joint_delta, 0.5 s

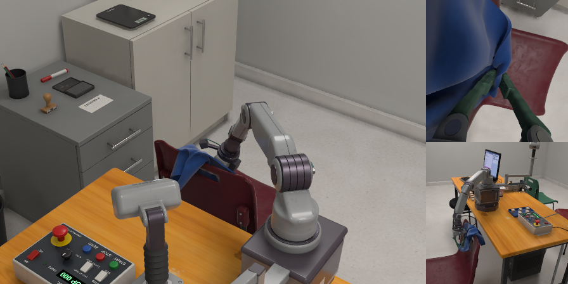R joints 44 92 49 29 28 -68, 448 -359 678, 33 0 -94, 0 -100 0, 5. Camera -411 931 1892, 46 -68 -57, -82 -58 3

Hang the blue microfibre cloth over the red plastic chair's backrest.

R500500500500500500539
